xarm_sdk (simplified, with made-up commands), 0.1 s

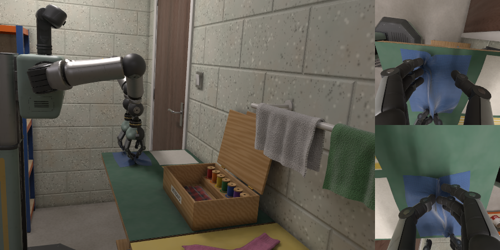R 463 -79 44, 1 1 -100, -100 -2 -1, 0, tips 0 -11 145, 23 16 147, 0 5 139, -23 17 147. L 462 87 45, 1 0 -100, 100 3 1, 57, tips 0 38 145, 23 -37 146, 0 -37 147, -23 -36 147. Base. Camera 195 -1622 527, 32 93 -20, 95 -32 6
right.set_servo_cartesian([462.7, -79.0, 44.3, -179.7, 0.4, -88.9])
right.set_gripper_position(0)
right.move_thumb(0.0, -11.0, 145.2)
right.move_index(23.0, 16.4, 146.9)
right.move_middle(0.0, 4.8, 139.1)
right.move_ring(-23.0, 16.8, 146.7)
left.set_servo_cartesian([461.5, 86.6, 44.7, 179.3, 0.3, 91.8])
left.set_gripper_position(381)
left.move_thumb(0.0, 37.6, 145.2)
left.move_index(23.0, -36.8, 146.4)
left.move_middle(0.0, -36.6, 146.5)
left.move_ring(-23.0, -36.3, 146.6)
base.move(0.0, 0.0, 0.0)

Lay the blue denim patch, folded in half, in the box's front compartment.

right.set_servo_cartesian([461.6, -76.5, 57.4, -179.6, 0.9, -88.9])
right.move_thumb(0.0, -6.3, 143.7)
right.move_index(23.0, 16.1, 146.9)
right.move_middle(0.0, -1.6, 136.2)
right.move_ring(-23.0, 17.2, 146.5)
left.set_servo_cartesian([459.3, 86.3, 57.1, 179.4, 0.2, 91.8])
left.set_gripper_position(401)
left.move_thumb(0.0, 39.6, 145.2)
left.move_index(23.0, -38.0, 146.4)
left.move_middle(0.0, -38.2, 146.5)
left.move_ring(-23.0, -38.0, 146.5)
base.move(0.0, 0.1, 0.0)
